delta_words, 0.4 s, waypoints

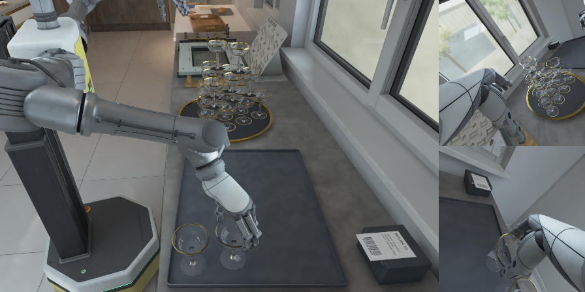R 39 566 466, -1 100 -1, 72 0 -69, 81, tips 11 7 134, 25 105 137, 7 103 135, -11 102 131. L -211 319 1478, 28 95 -12, -87 31 38, 104, tips 9 10 133, 25 -112 135, 6 -113 135, -11 -113 131. Base. Camera 704, 0 58 81, 100 0 0

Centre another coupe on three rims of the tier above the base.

R right 3 up 104 away 15 tipaway 0 close 15t499509500i500501500m500493500r500500500 L right 0i500500500m500500500 B500500500
